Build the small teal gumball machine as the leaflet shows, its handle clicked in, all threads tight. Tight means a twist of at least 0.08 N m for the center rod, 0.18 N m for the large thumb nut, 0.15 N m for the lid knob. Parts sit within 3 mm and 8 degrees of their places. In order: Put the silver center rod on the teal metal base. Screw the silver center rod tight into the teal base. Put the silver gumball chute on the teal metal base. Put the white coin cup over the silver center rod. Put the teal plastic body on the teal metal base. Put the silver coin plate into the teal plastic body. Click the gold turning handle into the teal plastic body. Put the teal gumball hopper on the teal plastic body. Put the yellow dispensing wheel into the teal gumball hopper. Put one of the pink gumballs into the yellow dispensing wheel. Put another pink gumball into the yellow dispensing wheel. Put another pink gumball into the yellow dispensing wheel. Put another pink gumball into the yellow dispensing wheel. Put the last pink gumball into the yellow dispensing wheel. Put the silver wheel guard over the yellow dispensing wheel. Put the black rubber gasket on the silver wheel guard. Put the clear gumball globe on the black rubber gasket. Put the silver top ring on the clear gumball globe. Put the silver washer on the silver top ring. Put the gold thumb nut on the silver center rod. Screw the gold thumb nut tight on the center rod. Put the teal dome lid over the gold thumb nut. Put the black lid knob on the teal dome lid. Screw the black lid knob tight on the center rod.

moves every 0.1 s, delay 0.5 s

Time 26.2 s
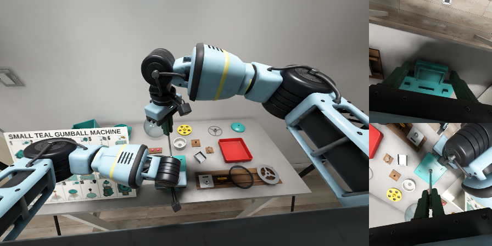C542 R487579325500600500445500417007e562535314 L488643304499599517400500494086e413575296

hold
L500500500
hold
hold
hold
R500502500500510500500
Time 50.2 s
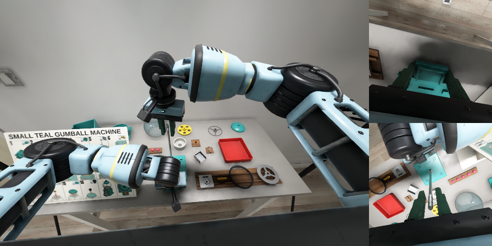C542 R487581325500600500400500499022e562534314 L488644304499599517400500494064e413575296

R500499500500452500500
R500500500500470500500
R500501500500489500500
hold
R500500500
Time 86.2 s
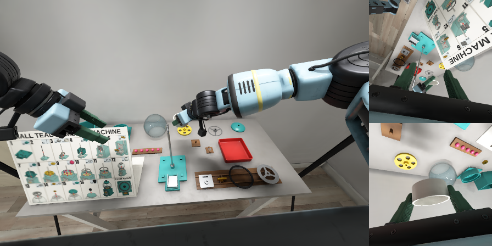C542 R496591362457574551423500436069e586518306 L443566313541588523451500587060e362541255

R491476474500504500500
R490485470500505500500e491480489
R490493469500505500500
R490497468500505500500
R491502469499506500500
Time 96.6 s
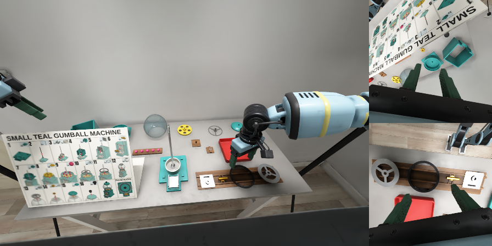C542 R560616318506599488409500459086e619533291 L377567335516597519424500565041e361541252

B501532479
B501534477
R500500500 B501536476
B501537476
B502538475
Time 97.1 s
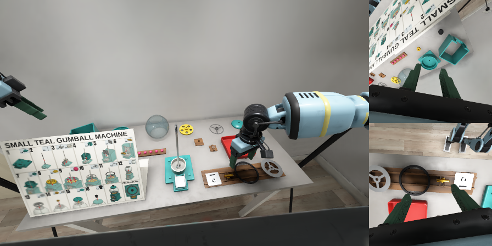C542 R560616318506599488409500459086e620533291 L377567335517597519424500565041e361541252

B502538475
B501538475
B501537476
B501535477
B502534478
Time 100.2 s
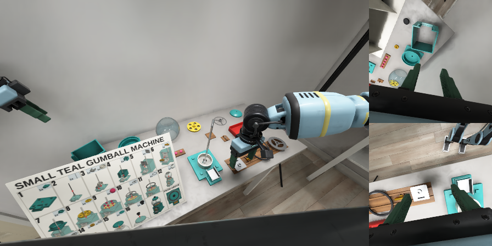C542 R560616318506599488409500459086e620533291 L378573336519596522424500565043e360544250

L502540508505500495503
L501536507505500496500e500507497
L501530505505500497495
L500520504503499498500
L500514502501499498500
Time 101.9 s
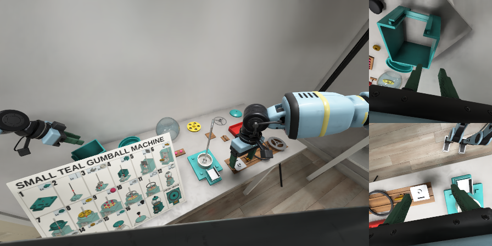C542 R560617318506599488409500459086e620533291 L380612344532587538424500565037e359555247

L501519502
L501519502
L502518502
L501514501500500500503
L501510500
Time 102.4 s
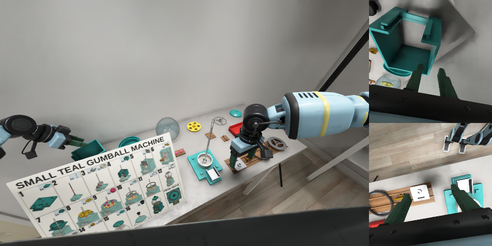C542 R560617318506599488409500459086e620533291 L381621345532587538424500565033e360558248

L501506501500500500495
L500503501
hold
hold
hold
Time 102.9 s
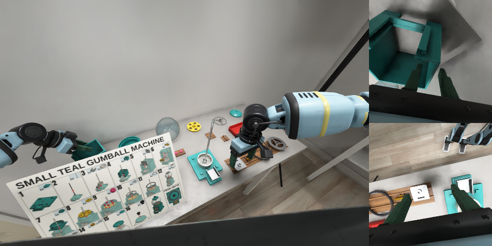C542 R560617318506599488409500459086e620533291 L382629346532587538424500565036e361561250

hold
hold
L500500500500500500469
hold
hold
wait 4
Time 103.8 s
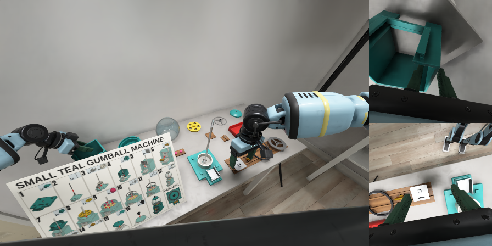C542 R560617318506599488409500459086e620533291 L381629346532587538424500565020e361561251

hold
L500497500
L501494500
L501488500
L500484500
L500477500
L501472499
L501466498e496487495
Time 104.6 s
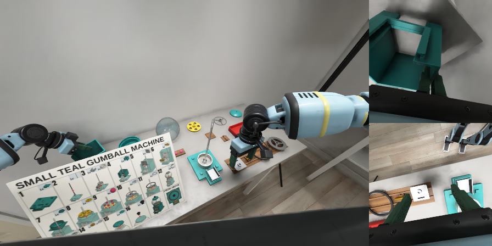C542 R560617318506599488409500459086e620533291 L382628346532587538424500565005e361561250

L502463497
L502459496
L502456496
L502456496
L502456496
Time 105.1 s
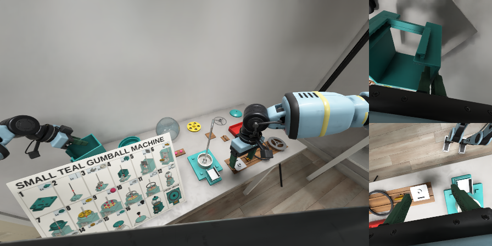C542 R560616318506599488409500459086e620533291 L382615345532587538424500565005e360556248

L502456494500499499500
L503457491500497499500
L504458487500495500500e498487491
L504459484500493500500
L504461481500491500500
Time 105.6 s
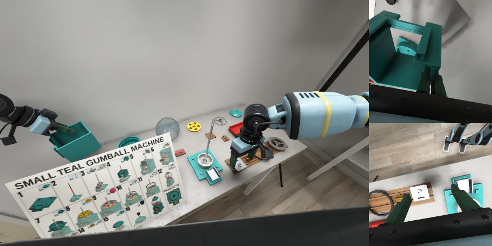C542 R560616318506599488409500459086e620533291 L383589342532587538424500565005e358550245

L505465479499490500500
L505462477499489499500
L505463477500489499500
L505468479500490500500
L505473482500491500500
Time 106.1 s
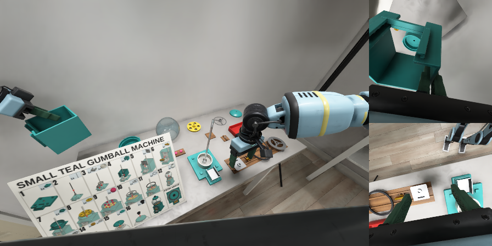C542 R560617318506599487409500459086e619533292 L385570336527587542417499556005e357545241

L503480488500493499500
L502487492500496499500
L501494496
hold
hold
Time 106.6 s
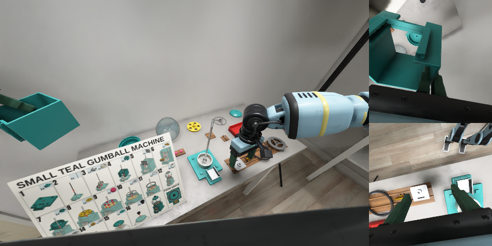C542 R560617318506599488409500459086e619533292 L387551324518587546408499538005e356542235

hold
B500499500
B500497501
B500494503
B500490505
B499487507
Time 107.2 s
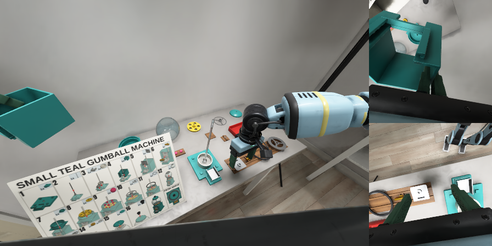C542 R560617318506599488409500459086e620533292 L388548322517587547406500535005e356541235

B499484508
B500481509
B500478511
B499476512
B499474513
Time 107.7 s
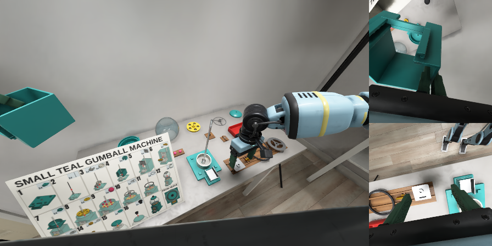C542 R560617318506599488409500459086e619533291 L388548322517587547406500535005e355541235

B500471514
B500469516
B499467517
B499465517
B499463518
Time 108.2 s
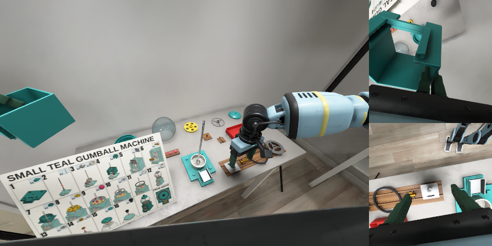C542 R560617318506599488409500459086e618533291 L388548322517587547406500535005e355541236

B500463519
B500462519
B499462519
B499461519
B499462519
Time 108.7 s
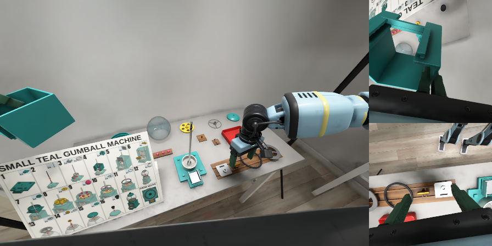C542 R560617318506599488409500459086e618533291 L388548322517586547406500535005e354541236

B500462519
B500462519
B499463519
B499464518
B499466517
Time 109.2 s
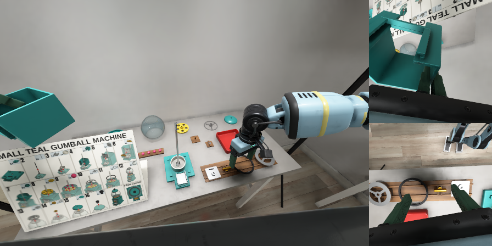C542 R560617318506599488409500459086e619533292 L388548322517586547406500535005e356541235

B499468516
B500469515
B500471514
B499473513
B499476512
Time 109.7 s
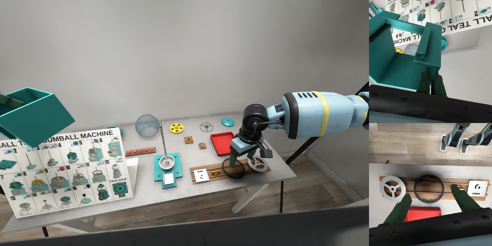C542 R560617318506599488409500459086e619533292 L388548322517587547406500535005e356541235

B500479511
B500482509
B500485508
B499488506
L500499499 B499491505
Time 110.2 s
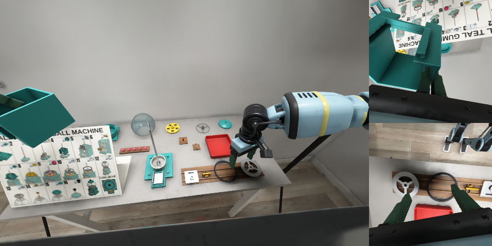C542 R560617318506599488409500459086e619533292 L388548322517587547406500535005e356541235

B500494503
hold
hold
hold
hold
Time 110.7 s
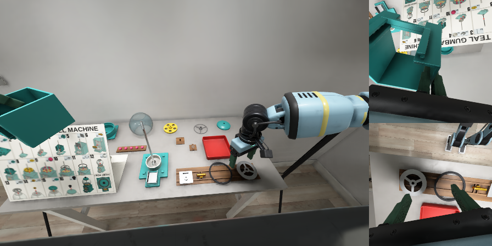C542 R560617318506599488409500459086e619533292 L388548322517587547406500535005e356541235

hold
hold
hold
hold
hold
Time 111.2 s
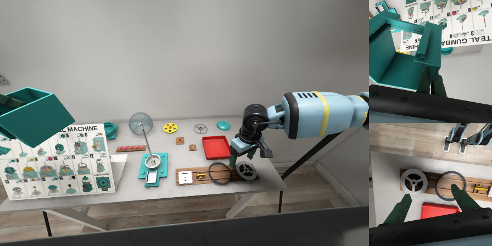C542 R560617318506599488409500459086e620533292 L388548322517587547406500535005e356541235

hold
R499500500500500500503 L505499500500499500500
R497500501 L511499500500497500500
R496501501500501501496 L520498501500496499500
R494501502499502501495 L527498502500494499500
R493501502499502501500 L535498502499492500500
R491501502499502502500 L540498502499492500500
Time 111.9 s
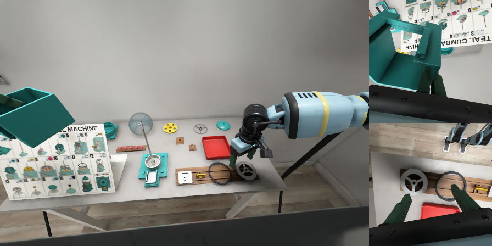C542 R560617318506599488409500459086e619533292 L388548322517587547406500535005e356541235

R489501503499502502500 L542498503500492499500
R487501503499502502500 L542498503500492499500
R485501503499503502500 L543499503500492499500e514488531
R484501504499504502503 L543500503500493499500
R483500504499504503500 L543499504500493499500
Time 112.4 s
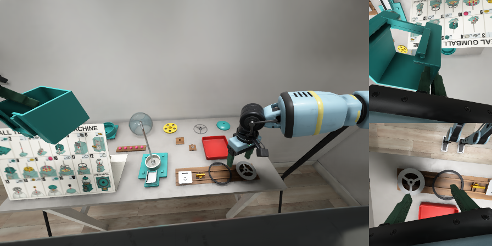C542 R557617319504599486408499461084e617533294 L402548323511587548403500524005e358539244

R482502504499504503495 L543500504499493499500
R482501505499504503500 L542499504500493500500
R481501505499503503496 L540501502500494500500e526485532
R481501505499504503500e489502508 L534505502500495499500
R481501505498504503500 L527510501500496499500
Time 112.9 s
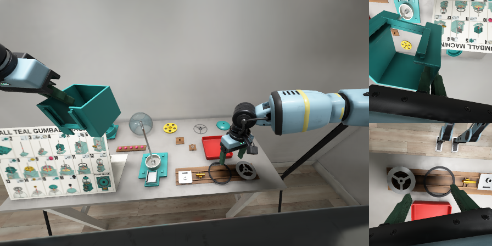C542 R549618322499599484406494467087e612535298 L425548325505587550400500509005e367534262

R480498507499504504500 L518513501501497499500
R482505503498504503500 L509526501
R481502505499504503503 L504529501
R481500505499503503500 L500531500
R481501504499504503496 L499535499
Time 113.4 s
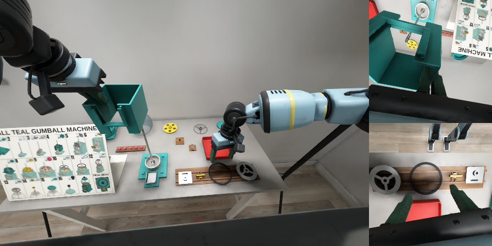C542 R538618323493598482404488474081e606535302 L446549326498587550400500497005e379527276

R481501505499504503494 L500536499
R481502505498504503500e487502506 L501537499
R480501505498504503500 L501537500
R481501505499504503500 L500537500
R482502504499504503500 L500537499
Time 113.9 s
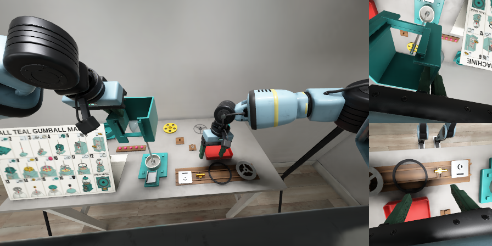C542 R528619327486597480403482481084e600539306 L450564327498587550400500495005e379535279

R482501504499503503500 L501538499e500517501
R484500505499503503503 L500537500
R485500504499503502500 L500537500
R486499504499503502495 L500533501
R488501503499503502500 L500531502
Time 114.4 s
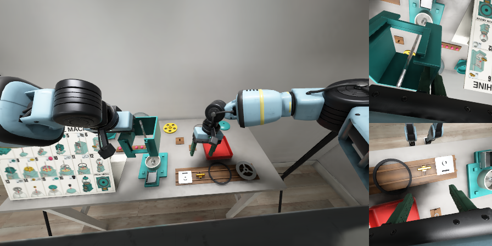C542 R517620330479595479403476490078e593541309 L450585327498587550400500495005e378547279

R490502503500502502494 L500527503e503511500
R492501502500502501504 L500521504
R494500501 L500516504
R496500501500501501500 L500511503
R497500501 L500506502
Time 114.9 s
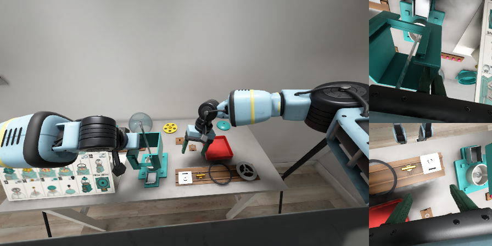C542 R509620331474594478404472496081e589543311 L450604327498587550400500495005e378556278

L500502501
L500500500500499500500
L500499500
R500500500
hold
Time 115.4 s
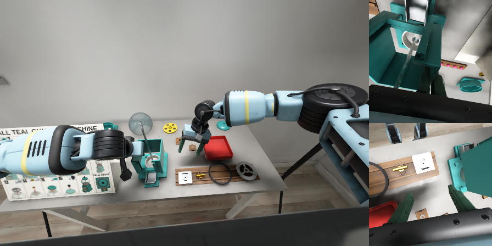C542 R505620332471593478405470499075e587544311 L450614329498587550400500495005e378560278

L500500501
L500500502
L500502503
L499503504
L499505504
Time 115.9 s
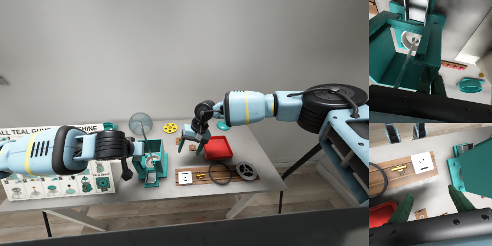C542 R505620332471593478405470499075e586544311 L450615329497587550400500494005e379560278

L500506504
L500508503
L500508501
L500508500
L501507500
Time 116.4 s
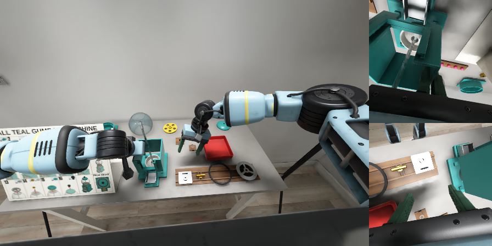C542 R505620332471593478405470499075e586544311 L450616331497587550400500494005e379561279

L501504500
L500502500
hold
hold
hold
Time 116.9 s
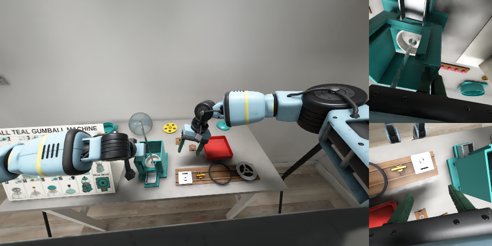C542 R505620332471593478405470499075e586544311 L450621332497587550400500494005e380563279

L500500499
hold
L500501500
L501502500
L501503499
L500503499
L500503499
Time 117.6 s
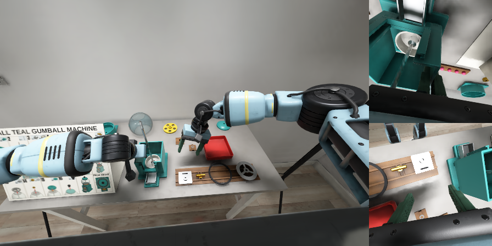C542 R505620332471593478405470499075e586544311 L450622332497587550400500494005e380564278

L500503500
L500503500
L500502500
L500501500
hold
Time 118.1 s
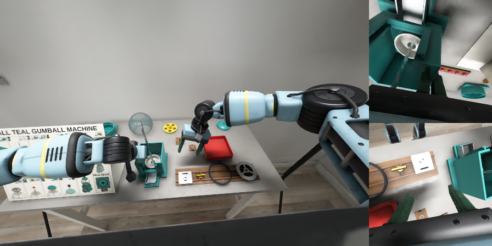C542 R505620332471593478405470499075e586544311 L450624332497587550400500494005e380565278

L500500500
hold
hold
L500500500500500500523
hold
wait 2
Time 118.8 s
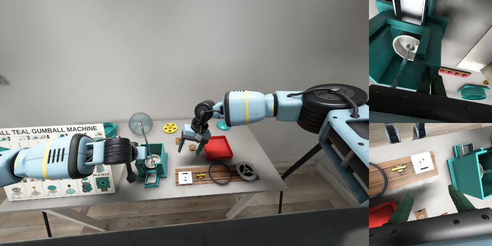C542 R505620332471593478405470499075e586544311 L450625332497587550400500494005e380565278

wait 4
R500500500499500500500 L500498498
R500501499 L501494496500500500504
R499502498499500499500 L501488494e498491499
R499502498498499498500 L500484492
R499502498498499498500 L500480489500501500500
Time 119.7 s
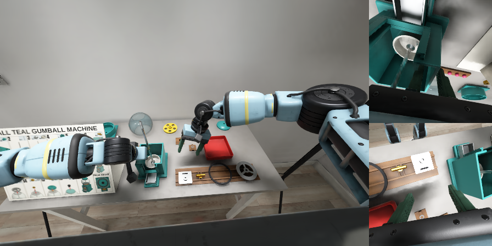C542 R505620332471593478405470499075e586544311 L450625332497587550400500494028e380565278

R499505497497500498505 L500480486499502500500
R499504496497499498500 L499479488500504500500
R499504496497499497500 L498481488499507501504
R499505496497499497500 L496484488498510501500
R498505495496498497500 L495486488498513500508
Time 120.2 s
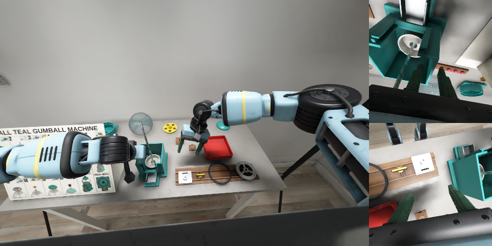C542 R505622332473593475404472499075e584545312 L450617327498587550400500495032e378562278

R498506494495498496500 L494488488498515500500
R499506495495499496500 L494487488498515501504
R499507494496499496500 L494487488497515501500
R499506494496498496500 L494488489497515500504
R498506495495498495500 L494489488498516500500e488488480
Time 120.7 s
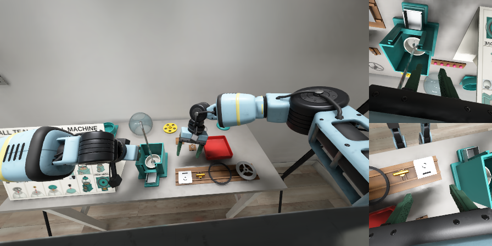C542 R504624330478592469403477498080e580547313 L448609321505588548401500510040e372556272

R498507495495498495504 L493489488498516501503
R498507494495498496500 L493491490498515501500
R498506495495499496500 L493493491498515501504
R498506495496499496500 L493496492498515501500
R498507494496498496500e486503501 L492498493498515501504
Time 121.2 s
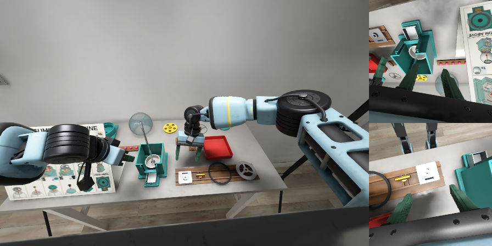C542 R503627327487591460401485497080e574550314 L445602315517590541408500539048e365551262

R498506494495498496500 L491500494498515501500
R499505496496499496500 L491500494499516502503
R499505496496499497500 L492500494499516502500
R499504496497499497500 L493501494498515502504
R499504497497499497500 L492501494498515502500
